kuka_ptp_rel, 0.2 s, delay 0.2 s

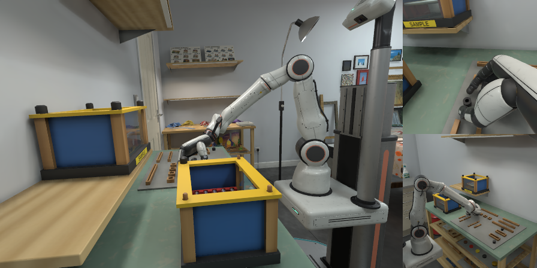R joints 20 4 125 61 53 -73, 592 34 37, 5 64 -76, 100 -3 4, 18, tips 22 38 176, 22 94 178, 9 62 106, -14 57 94, -30 56 85. Torso joints 356. Base. Camera 599 813 342, -7 -98 -18, -100 8 -5

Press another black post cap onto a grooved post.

PTP_REL {A1 0.10, A2 0.35, A3 0.14, A4 0.44, A5 -0.05, A6 -0.68}
GRIP(18.4)
